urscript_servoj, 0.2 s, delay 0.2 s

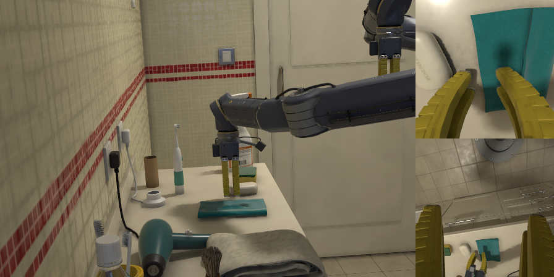R joints 96 14 -72 126 -119 128 -131, 365 0 305, 0 0 -100, -33 94 0, 110. L joints 76 9 -79 39 108 -112 100, 766 153 31, -7 10 -99, -55 82 12, 35. Camera -31 1419 533, 55 -80 -22, -83 -56 -5
servoj([1.6806, 0.2518, -1.2568, 2.1944, -2.0719, 2.2269, -2.2800]) # right
rq_move(0) # right
servoj([1.3308, 0.1520, -1.3752, 0.6877, 1.8863, -1.9483, 1.7518]) # left
rq_move(175) # left

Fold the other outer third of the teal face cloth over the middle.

servoj([1.3205, 0.0494, -1.3637, 0.4441, 1.8079, -1.8511, 1.5656]) # left
rq_move(177) # left
